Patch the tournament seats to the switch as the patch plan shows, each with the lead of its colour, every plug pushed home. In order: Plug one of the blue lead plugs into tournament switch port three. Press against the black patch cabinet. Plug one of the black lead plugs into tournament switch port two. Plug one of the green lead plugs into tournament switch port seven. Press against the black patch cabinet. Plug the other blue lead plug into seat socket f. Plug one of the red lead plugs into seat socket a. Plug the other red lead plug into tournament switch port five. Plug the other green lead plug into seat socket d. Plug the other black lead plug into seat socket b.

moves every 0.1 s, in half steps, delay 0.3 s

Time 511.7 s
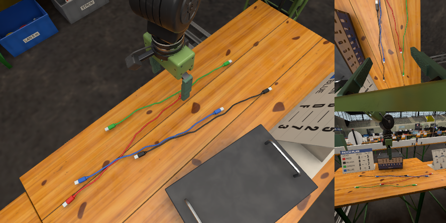C565 R499618325500600500433500574104e552489403

hold
B500504500
B500515500
B500530500
B500543500
B500551500
B500553499
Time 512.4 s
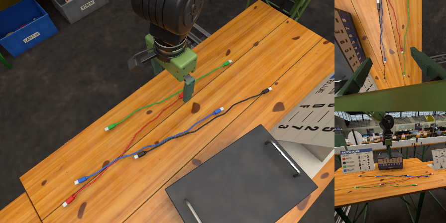C565 R501617322501600500433501575104e554489401

B500550499
B500542499
B500531500
B500516500
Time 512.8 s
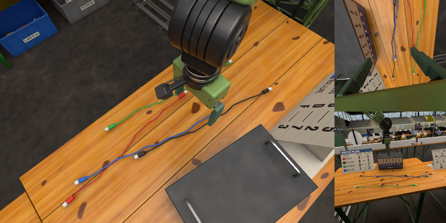C565 R516618305500600500433500575104e567489386

hold
hold
hold
hold
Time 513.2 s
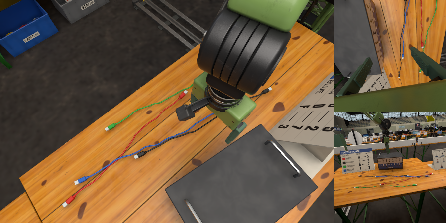C565 R524618296500600500433500575104e577489375

hold
hold
R502506504498486502460
R504514508496470504460
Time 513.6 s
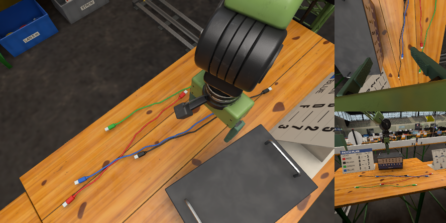C565 R523618297500600500433500575104e576489375

R508520514496456504460
R512526518494446504460
R513532524492442504460
R515534530492442504461
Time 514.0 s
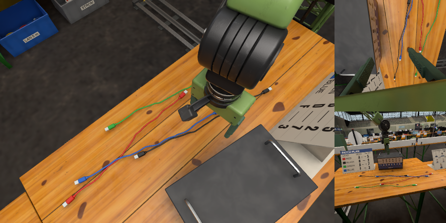C565 R524620298499600498423500563085e577489376

R517536532492444504500
R517536530492444502500
R515532530492446500500
R511532530492448500500
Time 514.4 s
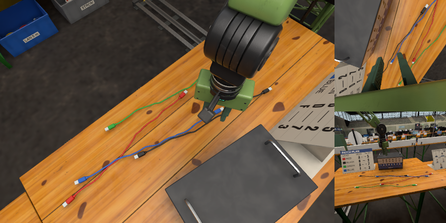C565 R527627304498600492403500525028e577486378

R513530528492448498500
R515530526492448498500
R515532526492450498500
R515532526492450496500
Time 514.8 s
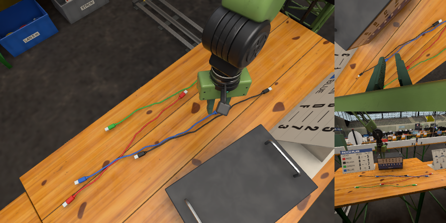C565 R530634311502599485401500484025e574485381

R513532524492448496500
R513536524494444494500
R515540526494442494500
R513542526494442494500
